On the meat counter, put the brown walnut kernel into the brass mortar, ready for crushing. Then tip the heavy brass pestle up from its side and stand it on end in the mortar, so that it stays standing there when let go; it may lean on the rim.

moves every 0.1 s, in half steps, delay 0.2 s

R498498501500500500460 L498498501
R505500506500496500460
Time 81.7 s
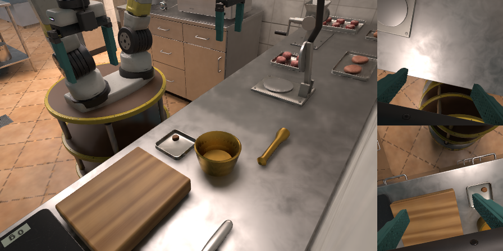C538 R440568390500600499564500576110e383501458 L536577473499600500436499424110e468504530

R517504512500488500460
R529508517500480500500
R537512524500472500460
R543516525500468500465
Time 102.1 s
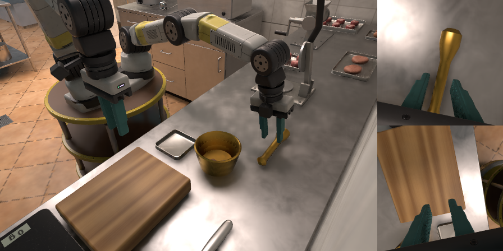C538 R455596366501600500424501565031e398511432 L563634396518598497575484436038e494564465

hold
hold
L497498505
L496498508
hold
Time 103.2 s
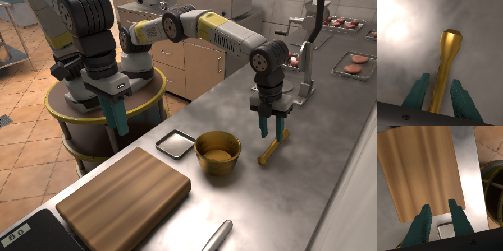C538 R455596366501600500424501565031e398511432 L563634396518598496575483436038e493561466

L500508500
L500510500
L501508502498500501500
L501510502
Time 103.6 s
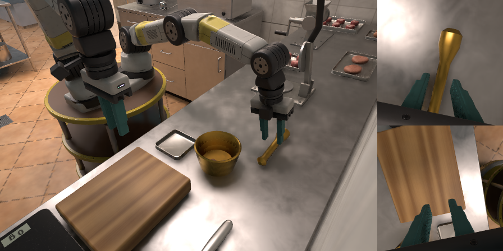C538 R455596366501600500424501565031e398511432 L564635396518598496575484436038e494564465

L500510503
L500510503
L501508502500500500500
L501508502
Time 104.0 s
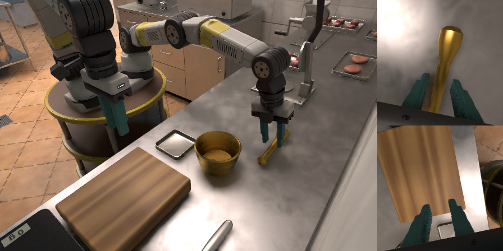C538 R455596366501600500424501565031e398511432 L564638395518598496575484436038e495566465

L500510503
L498510504
L500508503
L500508503
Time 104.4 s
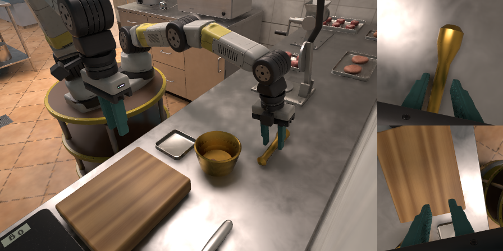C538 R455596366501600500424501565031e398511432 L565640395518598496575484436038e496569464

L500510503
L500510503
L500506503
hold
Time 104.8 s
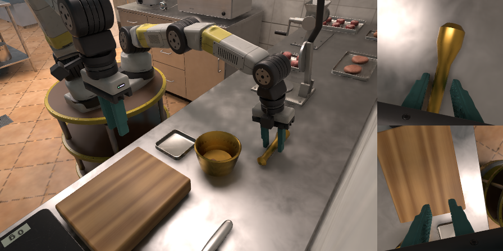C538 R455596366501600500424501565031e398511432 L565643394518598496575484436038e496571464

hold
hold
hold
L498498504500500500462
hold
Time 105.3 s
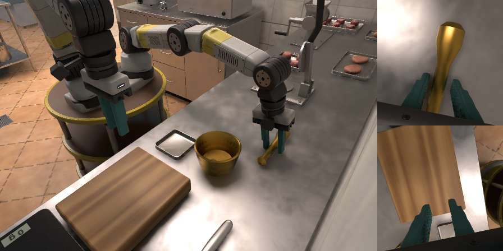C538 R455596366501600500424501565031e398511432 L566644394518598496575484436038e496572464

hold
hold
hold
hold
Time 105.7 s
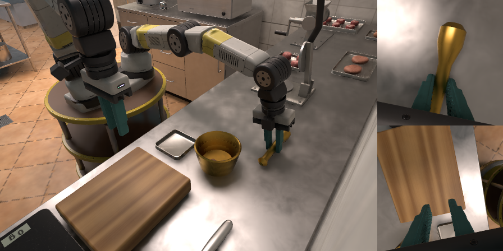C538 R455596366501600500424501565031e398511432 L566644394518598496575484436021e496573463

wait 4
L495498507
L493498508
hold
hold
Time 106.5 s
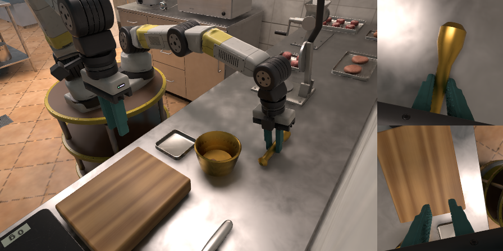C538 R455596366501600500424501565031e398511432 L566644394518598496575484436021e496573464

L498496504
L497486505498500501500
L495472507495500504500
L493458508491500505500
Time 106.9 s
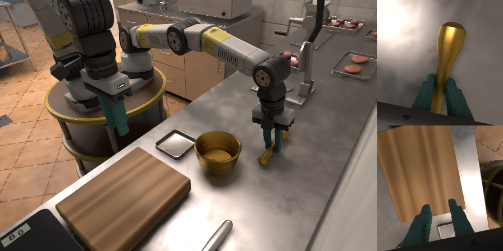C538 R455596366501600500424501565031e398511432 L565644394517598496575484436021e496572464

L491452508489500509500
L491450505484500513500
L492458506481500515500
L491460508480500516500
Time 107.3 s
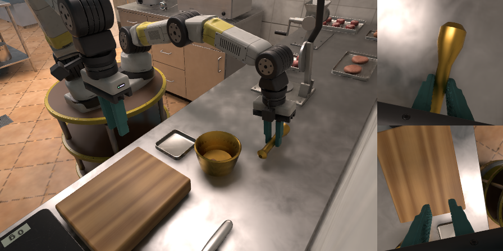C538 R455596366501600500424501565031e398511432 L564637395513599490576484437021e497565467

L488462504480500516500
L485466504480500516500
L487468506480500516500
L488468504478500518500
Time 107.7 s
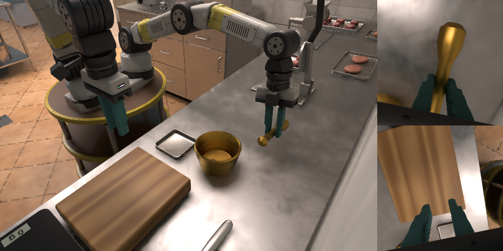C538 R455596366501600500424501565031e398511432 L562628395500597476578485440021e501557475

L488468504478500518500
L488468507480500516500
L486466508480500516500
L483468508478500518500
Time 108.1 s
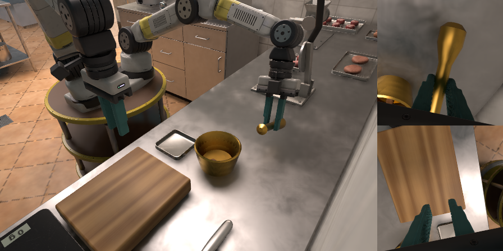C538 R455596366501600500424501565031e398511432 L560622395487591460580486442021e505552483

L482468507478500518500
L480466504478500518500
L478464502480500516500
L478464502480500516500
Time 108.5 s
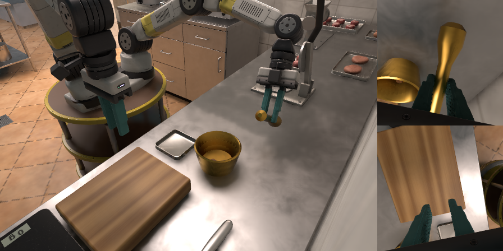C538 R455596366501600500424501565031e398511432 L557616396476581446582487444021e508548492

L477464500478502518500
L474466500478500518500
L472470497481500518500
L471472495481500518500
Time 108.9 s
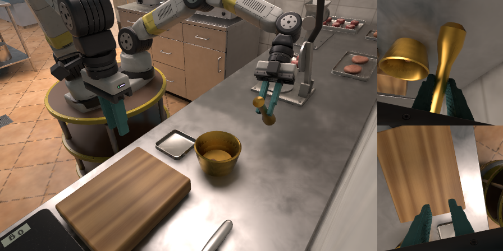C538 R455596366501600500424501565031e398511432 L552609395466567434583489446021e511546499

L471476493478500518500
L471478493478500518500
L467482494480500516500
L461486493481500515500
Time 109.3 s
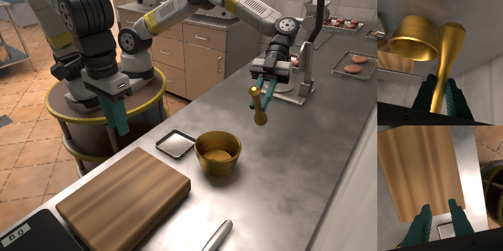C538 R455596366501600500424501565031e398511432 L546603394458551425585493448021e514546505

L458488493481500515500
L454488491481502515500
L453490486481502515500
L448490483483500514500
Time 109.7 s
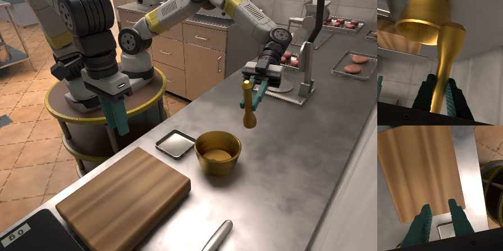C538 R455596366501600500424501565031e398511432 L538600391453534418586495449021e516546510

L445490483483500514500
L447490486484500513500
L456492487486500511500e516526507
L466494489489500509500
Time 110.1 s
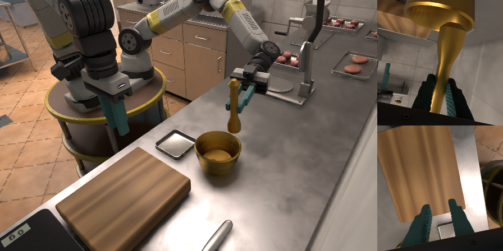C538 R455596366501600500424501565031e398511432 L527598387450517415586498449021e518549513

L478496495492500506500
L486496498495502504500
hold
hold
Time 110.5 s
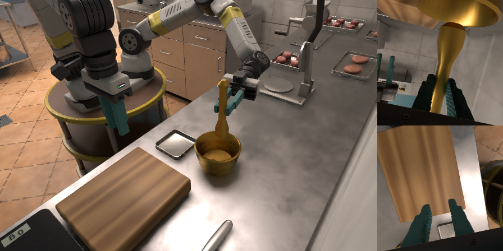C538 R456596366501600500424501565031e398511432 L520598385449507414586500449021e521552515

hold
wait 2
L499496498
L500496497
hold
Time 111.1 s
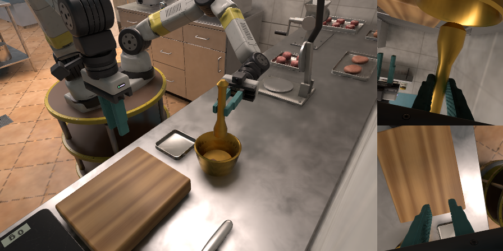C538 R455596366501600500424501565031e398511432 L519598385449506414586500449021e521553514

hold
hold
L497500503
L498504501
L498506501
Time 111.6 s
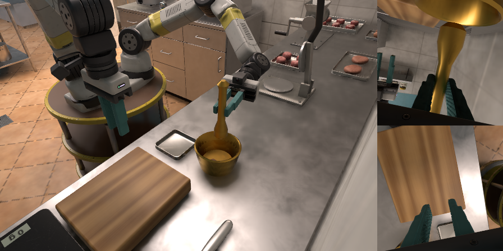C538 R455596366501600500424501565031e398511432 L519598384449506414586500449021e521553514

L498506501
L498508501
L498508501
L498508501
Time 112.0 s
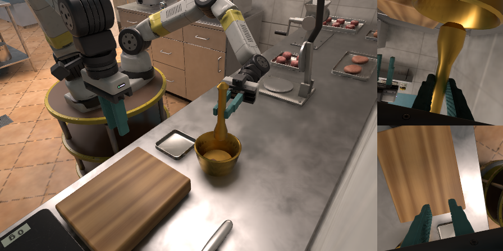C538 R455596366501600500424501565031e398511432 L519600384449506414586500449021e521554513

L498508501
L500508503
L500506503
L498506501
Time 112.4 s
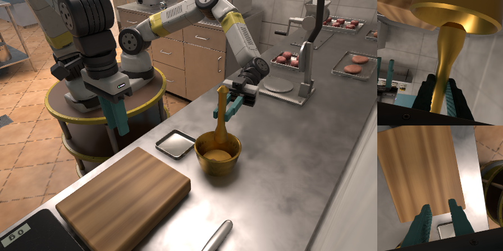C538 R455596366501600500424501565031e398511432 L519602384449506414586500449021e522556513

L498506501
L497508503
L498508504
L498508504
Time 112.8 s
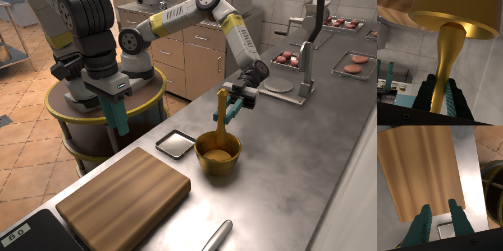C538 R455596366501600500424501565031e398511432 L520604384449506414586500449021e523557513

L498508501
L498508501
L497506503
L498506504
